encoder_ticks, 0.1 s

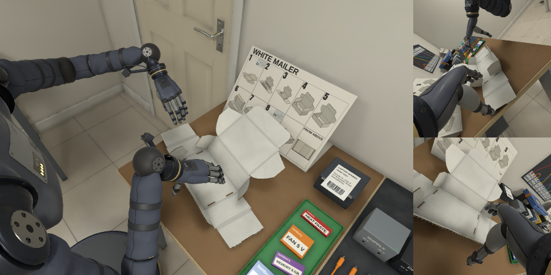R joints 15 14 -34 131 -9 -106 40, 448 -124 907, 7 -4 -100, 99 -15 7, 96, tips 15 -22 118, 21 118 117, 4 117 119, -12 116 116, -28 112 96. L joints 47 45 -44 89 102 -76 -69, 522 173 920, 7 -20 -98, 9 98 -19, 88, tips 15 2 126, 21 -100 126, 4 -102 126, -13 -100 122, -28 -100 105. Torso joints 703. Base. Camera 244 -478 1569, 37 55 -75, 83 -55 1
2219,2211,1666,3539,1947,845,2499,96,15,-22,118,21,118,117,4,117,119,-12,116,116,-28,112,96,2577,2559,1546,3063,3212,1187,1264,88,15,2,126,21,-100,126,4,-102,126,-13,-100,122,-28,-100,105,703,0,0,2048

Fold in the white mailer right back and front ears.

2206,2271,1729,3567,2084,894,2416,96,15,-20,118,21,111,121,4,112,122,-12,113,119,-28,109,98,2615,2505,1492,3128,3087,1228,1389,86,15,3,124,21,-99,126,4,-97,125,-13,-96,122,-28,-98,106,703,0,0,2048
